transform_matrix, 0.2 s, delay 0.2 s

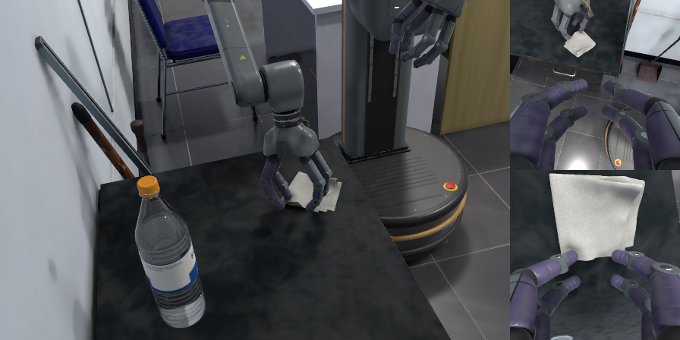R 622 -489 35, 25 1 -97, 56 82 15, 50, tips 22 -34 176, 22 35 176, -22 35 176, -22 -34 176. L 446 -173 240, 12 -57 -82, -98 -20 0, 23, tips 22 21 176, 22 -21 176, -22 -21 176, -22 21 176. Camera 1479 -692 817, -78 11 -62, 21 97 -10
right matrix: -0.790 0.559 0.252 0.622 0.579 0.815 0.007 -0.489 -0.202 0.152 -0.968 0.035; gripper: 0.050; thumb: 0.022 -0.034 0.176; index: 0.022 0.035 0.176; middle: -0.022 0.035 0.176; ring: -0.022 -0.034 0.176
left matrix: 0.159 -0.980 0.118 0.446 -0.799 -0.198 -0.567 -0.173 0.579 -0.004 -0.815 0.240; gripper: 0.023; thumb: 0.022 0.021 0.176; index: 0.022 -0.021 0.176; middle: -0.022 -0.021 0.176; ring: -0.022 0.021 0.176

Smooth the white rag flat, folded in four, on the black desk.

right matrix: -0.800 0.565 0.201 0.623 0.565 0.823 -0.060 -0.488 -0.199 0.066 -0.978 0.027
left matrix: 0.159 -0.980 0.117 0.446 -0.799 -0.198 -0.568 -0.173 0.580 -0.003 -0.814 0.239
